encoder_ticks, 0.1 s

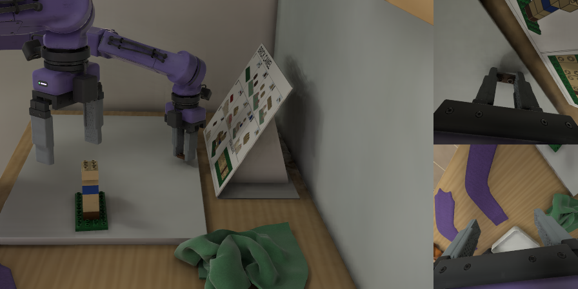R joints 159 55 35 106 88 109 -148, 454 -318 281, 0 0 -100, 56 83 0, 94. L joints 87 32 84 61 -59 -98 -77, 635 242 44, 0 0 -100, 70 -72 0, 31. Torso joints 702. Base. Camera 617 -1268 662, 6 93 -37, 100 -5 5
3858,2678,2442,3249,3052,3287,359,94,3033,2416,3007,2744,1378,931,1173,31,702,0,0,2048

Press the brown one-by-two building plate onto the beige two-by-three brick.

3859,2679,2442,3250,3051,3287,359,94,3090,2424,3000,2762,1434,873,1240,0,702,0,0,2048
